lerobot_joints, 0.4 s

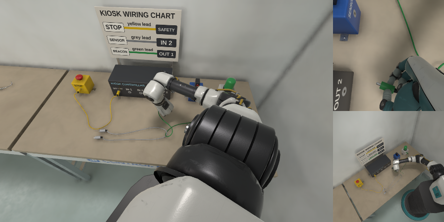R joints -4 52 90 -148 89 6, 345 -506 57, 55 -33 -77, -83 -14 -54, 2, tips 19 34 106, 18 57 107, 7 45 63, -10 43 56, -22 42 50. Torso joints 433. Base. Head -57 53. Camera 32 -68 727, 33 -50 -80, -84 -55 0
{"j1.pos": -4.1, "j2.pos": 52.4, "j3.pos": 89.8, "j4.pos": -147.7, "j5.pos": 89.2, "j6.pos": 5.5, "grip.pos": 2, "thumb_x.pos": 18.6, "thumb_y.pos": 34.4, "thumb_z.pos": 105.8, "index_x.pos": 18.4, "index_y.pos": 57.5, "index_z.pos": 107.4, "middle_x.pos": 6.7, "middle_y.pos": 44.5, "middle_z.pos": 63.1, "ring_x.pos": -10.0, "ring_y.pos": 43.0, "ring_z.pos": 55.7, "little_x.pos": -21.8, "little_y.pos": 41.6, "little_z.pos": 50.4, "t1.pos": 432.9, "forward.pos": 0.0, "left.pos": 0.0, "turn_left.pos": 0.0, "pan.pos": -56.6, "tilt.pos": 53.0}

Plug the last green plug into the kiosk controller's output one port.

{"j1.pos": 2.1, "j2.pos": 46.7, "j3.pos": 79.3, "j4.pos": -147.6, "j5.pos": 69.8, "j6.pos": -15.0, "grip.pos": 0, "thumb_x.pos": 21.4, "thumb_y.pos": 55.2, "thumb_z.pos": 92.8, "index_x.pos": 23.4, "index_y.pos": 38.5, "index_z.pos": 94.3, "middle_x.pos": 6.7, "middle_y.pos": 44.6, "middle_z.pos": 63.2, "ring_x.pos": -10.1, "ring_y.pos": 43.2, "ring_z.pos": 55.6, "little_x.pos": -21.5, "little_y.pos": 41.6, "little_z.pos": 50.3, "t1.pos": 432.9, "forward.pos": 0.1, "left.pos": 0.0, "turn_left.pos": 0.0, "pan.pos": -56.6, "tilt.pos": 53.0}
